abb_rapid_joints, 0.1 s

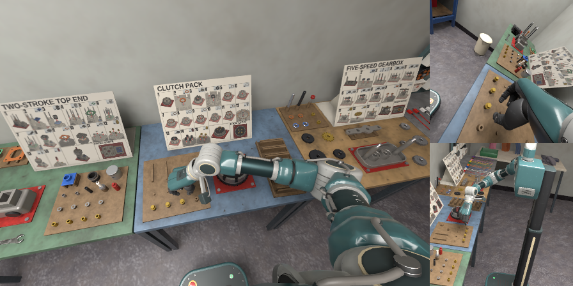R joints 42 35 -73 109 60 -55 -17, 394 48 893, 1 -1 -100, 13 99 -1, 13, tips 14 27 125, 15 67 125, 7 43 74, -10 40 66, -21 39 60. Torso joints 813. Base. Head -11 53. Camera 126 -17 1526, 59 -11 -80, -19 -98 0
MoveAbsJ [42.3,35.1,-73.3,109.1,59.8,-54.7,-17.4], vmax, fine, tool0;
g_MoveTo 13.1;
Set_thumb [14.3,27.0,124.7];
Set_index [15.2,66.8,125.5];
Set_middle [6.6,43.3,74.3];
Set_ring [-9.6,40.2,65.9];
Set_little [-21.5,39.2,59.6];
Set_torso [813.2];
Set_base [0.0,0.0,0.0];
Set_head [-11.0,53.0];

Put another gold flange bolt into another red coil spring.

MoveAbsJ [43.7,32.5,-75.4,105.1,66.1,-54.2,-28.3], vmax, fine, tool0;
g_MoveTo 13.4;
Set_thumb [14.5,27.0,124.8];
Set_index [15.1,66.7,125.4];
Set_middle [6.5,44.0,73.7];
Set_ring [-9.6,40.2,66.1];
Set_little [-21.3,39.2,59.6];
Set_base [0.0,-0.1,0.0];
